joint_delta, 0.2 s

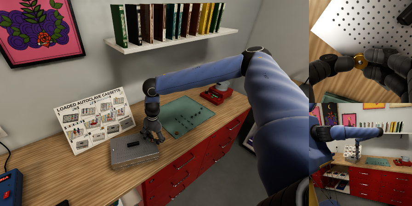R joints 96 48 -111 117 -73 -4 127, 649 -264 71, 0 1 -100, 86 51 1, 13, tips 0 -20 158, 15 14 161, -15 15 161. Torso joints 782. Base. Camera 136 -43 754, 74 -34 -59, -42 -91 0

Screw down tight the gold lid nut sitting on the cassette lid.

R500501500500500501498500t500499500i500501500m500501500 B500500500
